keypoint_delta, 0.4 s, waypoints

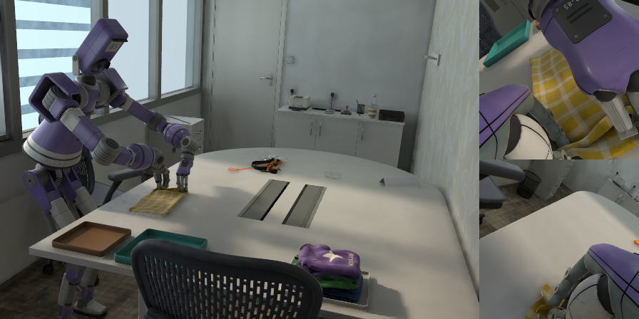R -350 768 2264, 1 100 4, 18 -5 98, 0, tips 16 42 122, 21 57 125, 4 58 125, -13 55 121. L -244 757 2253, 0 100 1, 12 -1 99, 0, tips 16 -41 122, 21 -56 125, 4 -56 124, -12 -53 122. Base. Camera 782, 1 26 97, 100 -6 0

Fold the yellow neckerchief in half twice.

R500500500494501465506498533t499478502i500517501m500516501r500518501 L500500500t500492497i500506498m500502499r500500500 B500500500
